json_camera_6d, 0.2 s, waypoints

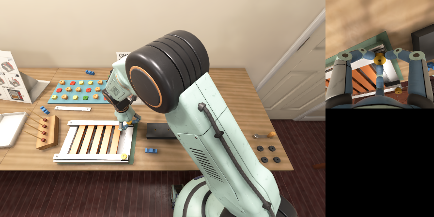R -178 78 723, 0 54 84, 58 69 -44, 27, tips 0 -20 133, 19 11 133, -19 11 133. Base. Head 0 57. Camera 696, 0 -54 -84
{"arm": {"position": [-0.178, 0.078, 0.723], "rotation": [0.816, -0.486, 0.314, 0.579, 0.686, -0.442], "gripper": 0.027, "thumb": [0.000, -0.020, 0.133], "index": [0.019, 0.011, 0.133], "middle": [-0.019, 0.011, 0.133]}, "base": [0.000, 0.000, 0.000], "head": [0.001, 1.002]}

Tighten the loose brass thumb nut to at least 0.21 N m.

{"arm": {"position": [-0.179, 0.077, 0.722], "rotation": [0.816, -0.485, 0.314, 0.578, 0.686, -0.442], "gripper": 0.008, "thumb": [0.000, -0.018, 0.130], "index": [0.014, 0.008, 0.129], "middle": [-0.014, 0.007, 0.129]}, "base": [0.000, 0.000, 0.000], "head": [0.002, 1.001]}
